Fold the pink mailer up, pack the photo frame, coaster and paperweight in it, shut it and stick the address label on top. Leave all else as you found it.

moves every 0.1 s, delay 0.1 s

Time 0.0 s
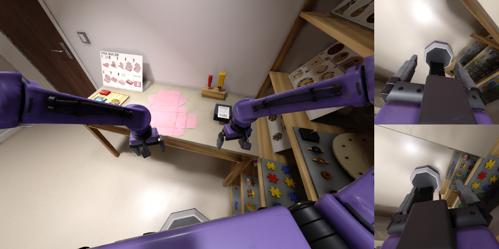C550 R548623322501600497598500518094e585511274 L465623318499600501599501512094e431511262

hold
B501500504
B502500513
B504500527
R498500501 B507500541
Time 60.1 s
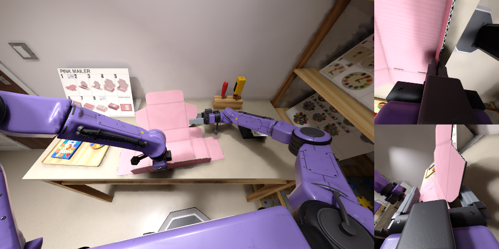C550 R504626364401512496503553585092e601588304 L476643301502600502511502401007e423527278

hold
hold
hold
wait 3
R512498501497500497494 L500500500498500499500
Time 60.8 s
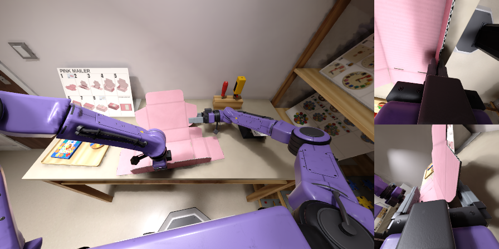C550 R504625365401512496503554584092e601588304 L476642301502600502511502401007e423526278

R524497502494500495484 L499499501496500499500
R535495503491500494500 L499499502494500498500
R537495503489500493488 L499499502492500498500
R536495502488500492500 L500500503492500498500
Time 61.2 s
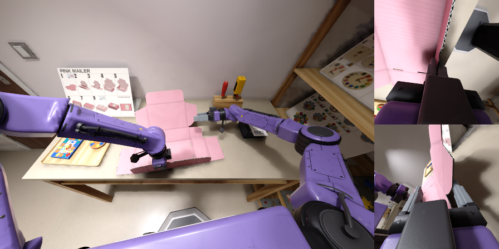C550 R515624366402518495508562578064e605584301 L476642302503600496511496401007e419529279

R532495500487500491492 L500500503491500498500
R524496495487501490500 L500500503491500498500
R516497491487503489494 L500500503490500498500
R509498487488505487500 L499500503490500498500
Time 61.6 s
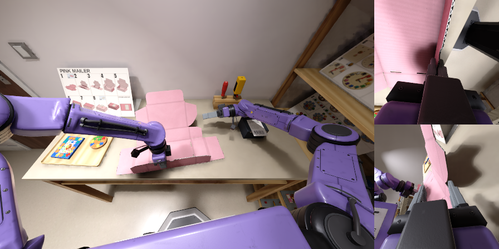C550 R525622365405529493517573566050e610578298 L476641303505599484510484402007e417534282

R505498485489507486494 L499500504489500498500
R503498484489508485500 L499500504489500498500
R502498484489508484494 L499501504488500497500
R501499483488508484500 L499501504488500497500
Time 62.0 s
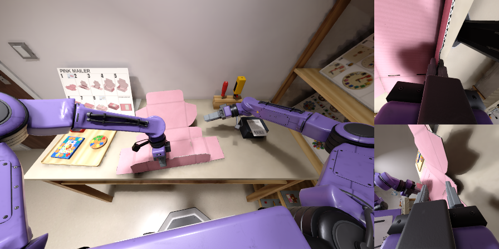C550 R526621359411546497537576553038e615570293 L476640305507595471510470405007e416540285

R501499482488509484493 L499502504488500497500
R499499481488509484500 L500502503488500498500
R498499480488509484494 L500502502488500498500
R497499478487508484500e499480497 L500502503488500497500
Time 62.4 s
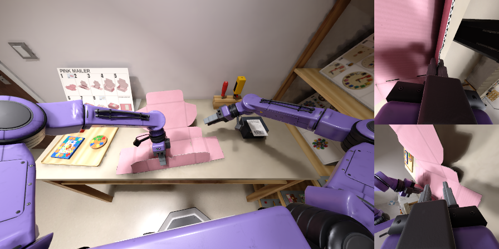C550 R525621353422562498558574535025e617563290 L476640307509589456509455411007e417546288

R496500477487508484494 L499502504488500497500e503521509
R495501476488508484500 L499503505488500497500
R494502475490508484495 L499503505488500498500
R493503474496507484500 L499503504489500498500
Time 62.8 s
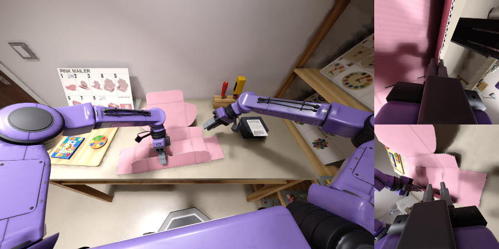C550 R523621344435576495575564518015e616555289 L475641309512581443507442419007e419554292

R490505473502505484495 L499503503489500498500
R485509470506503484500 L499503503489500498500
R481511468508502485500 L500503503489500498500
R478514467508502486500e463456509 L500503503490500498500
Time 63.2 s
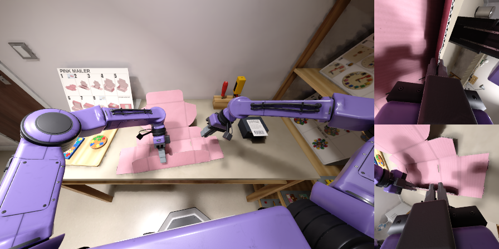C550 R517624333452588503587547516009e609542290 L475641310513572432506431428007e422560294

R477515468507502487497 L499503502491500498500
R476514469506502489500 L499503501492500498500
R476514471506502489495 L499503501493500498500
R478512472505502491500 L499502501493499498500
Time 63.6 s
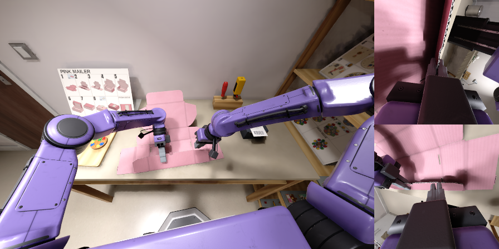C550 R509631322466593512593531517000e588525293 L475642311514565425505424435007e425566296

R481510475504502492500 L499502501494500498500
R488506483502501495500e459484492 L499501501495500499500
hold
L500501500
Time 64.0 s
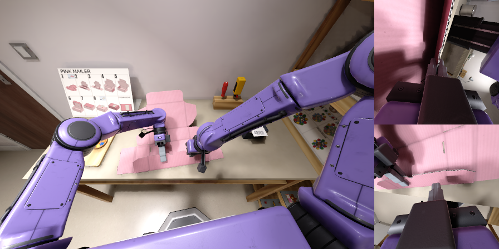C550 R504633316474595516596523517000e570517290 L475642312515560422504421439007e428569297

hold
R500501500500500500500
hold
R500500500
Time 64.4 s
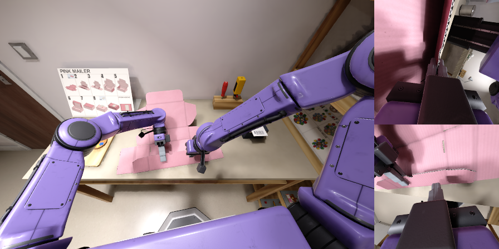C550 R503633315474595516596523517000e570516290 L474642312515560422504420440007e427569296

hold
R500500501
R499502500500500499500
R498505500501500498500
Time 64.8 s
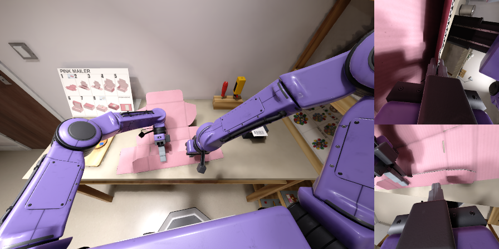C550 R503633315474595516596523517000e569517290 L474642312515560421504420440007e427570296

R498506500501500497500
R498506500501500497500
R498506501
R498506501501500497500
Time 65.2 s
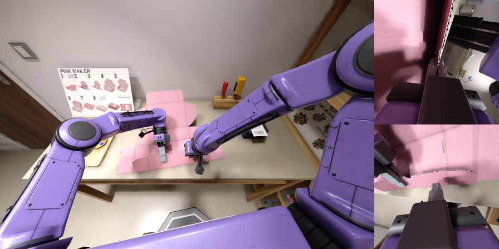C550 R503636315478596517597520517000e564516290 L474642312515560421504420440007e427569296

R498506502501500497500
R498506501501500497500e490503504
R499506502500500497500
R500506502500500497500
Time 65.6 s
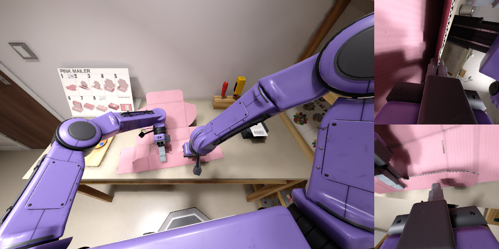C550 R502638316481597518597516517000e560517292 L474642312515560421504420440007e428570296

R500506503
R499506503501500498500
R499506503
R499506503501500498500
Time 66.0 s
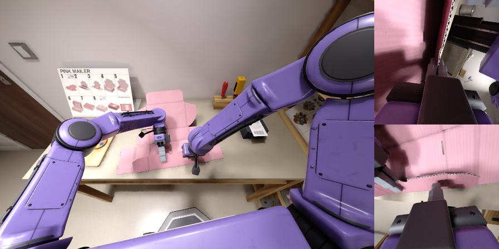C550 R502641317484597518598513517000e557518293 L474642312515560421504420440007e427570296

R500505504
R499505505
R499505505
R499504504
